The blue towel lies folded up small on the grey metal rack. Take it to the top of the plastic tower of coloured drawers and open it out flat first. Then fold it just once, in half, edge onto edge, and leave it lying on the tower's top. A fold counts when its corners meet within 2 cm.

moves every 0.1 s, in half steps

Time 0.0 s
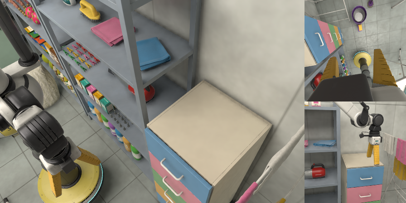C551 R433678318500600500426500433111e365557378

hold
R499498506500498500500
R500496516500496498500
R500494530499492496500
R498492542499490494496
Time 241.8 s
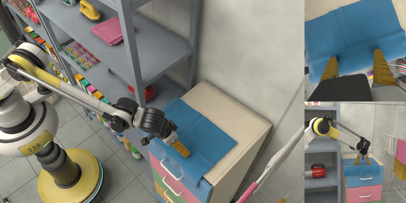C551 R511727372531593521556500417111e395625391

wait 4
R504502501
R508502503
R511504506
R515502506
R519502507
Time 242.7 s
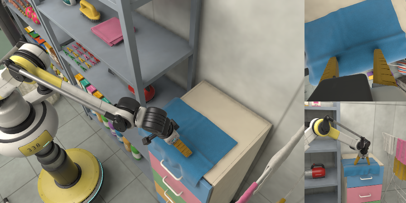C551 R513726373531593521556500417111e397626391

R519504509
R517502508
R519504509
R517504508
R513502506
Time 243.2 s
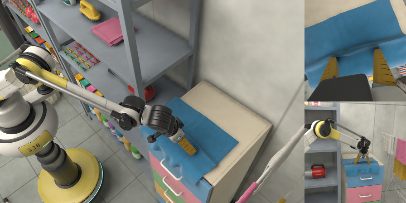C551 R517727375531593521556500417111e399630391

hold
hold
hold
hold
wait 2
R502488500
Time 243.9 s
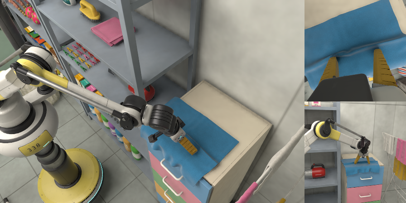C551 R518727375531593521556500417111e399630392

R504476503
R505468507500502498500
R509462509
R516466512503506494500
R522474517505508491500
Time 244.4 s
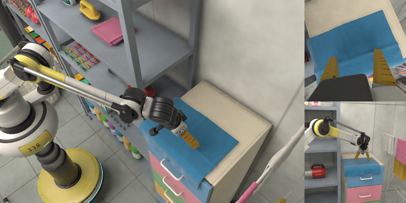C551 R521718377534592521553500415111e398627393

R527480526505510491500
R534482531505510491500
R546486534506510489500
R551488537506510489500
R555488542506510489500
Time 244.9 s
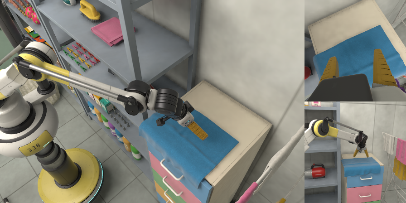C551 R532714386544587522545500411111e399628396

R554490546506510489500
R547494539505508491500
R536498529503506492500
R520498515
hold
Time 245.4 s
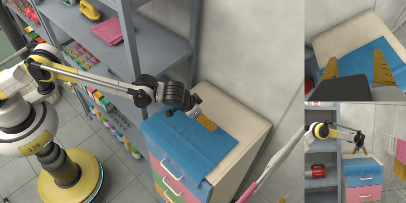C551 R542712393550584522540500409111e403633400

R500500500
hold
R500502502502498500500
R498506502505496497500
R496514501505492491500
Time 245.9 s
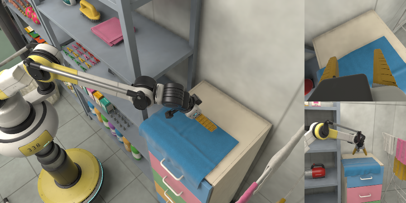C551 R541713394551582524542501409111e403633399

R493522505508488485500
R491528509511484481500
R492530511513482480500
R494528511513484482500
R495524507510486485500
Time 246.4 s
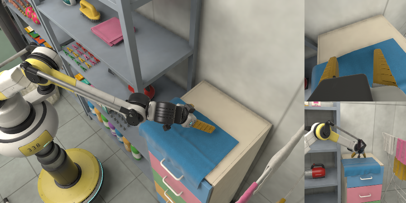C551 R540721396560570539554500416111e403633396

R494516503508490489500
R496508501505494495500
hold
hold
R500500500
hold
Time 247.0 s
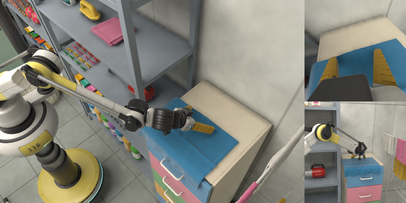C551 R539722397561567543557500418111e403635394

R500506500
R502510500
R502512500
R500512500
R500512498
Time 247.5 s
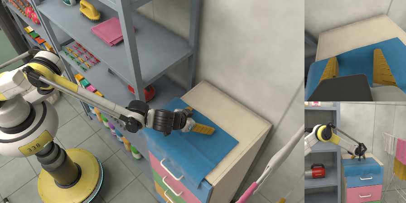C551 R539724397561567543557501418111e404637394

R500512498
R500512500
R500500500
hold
hold
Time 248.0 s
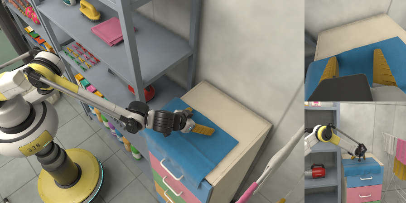C551 R539725396561567543557500418111e404637394

hold
hold
hold
hold
R504502503
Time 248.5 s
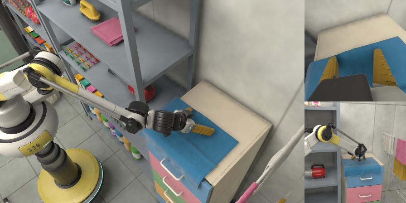C551 R539725396561567543557500418111e404637394

R508502503
R513502506
R517502508
R520504513
R522504515
